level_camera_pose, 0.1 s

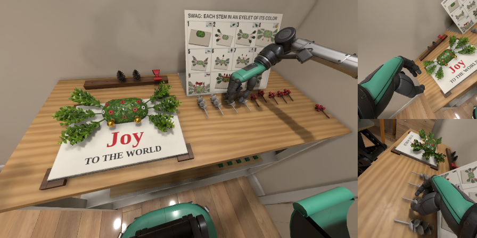R 249 307 349, 2 96 -27, -100 -1 -10, 10, tips 15 29 124, 15 65 125, 6 44 75, -10 40 66, -21 39 59. L -277 33 57, -2 100 9, 5 9 -99, 30, tips 15 -25 125, 24 -70 125, 7 -70 125, -10 -41 66, -22 -39 60. Base. Head -14 36. Camera 1155, 5 79 62, 100 -7 0
R562577337502596473400499490010t500500500i500500500m500500500r500500500l500500500 L431508264498600509505509401030t500500500i500500500m500500500r500500500l500500500 B500500500 E500500

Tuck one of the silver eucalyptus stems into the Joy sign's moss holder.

R562578337502596473400499490010i500500501 Lm500499500l500501500
